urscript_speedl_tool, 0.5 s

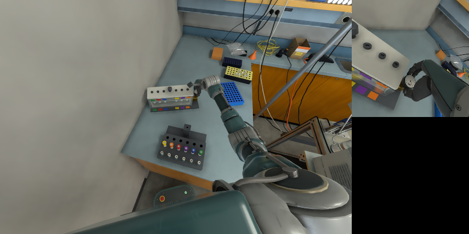R 141 643 594, -5 100 4, -11 -5 99, 35, tips 15 22 124, 24 72 125, 6 72 125, -11 43 56, -22 42 51. Base. Head -13 58. Camera 737, 0 85 53, 100 0 0

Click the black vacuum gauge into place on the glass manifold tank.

speedl(in_tool([-0.001, -0.002, 0.013, 0.00, 0.00, 0.00]), a=5)
rq_move(204)
set_thumb([0.000, 0.000, 0.000])
set_index([0.000, 0.000, 0.000])
set_middle([0.000, 0.000, 0.000])
set_ring([0.000, 0.000, 0.000])
set_little([0.000, 0.000, 0.000])
set_base([0.000, 0.000, 0.000])
set_head([0.00, 0.00])
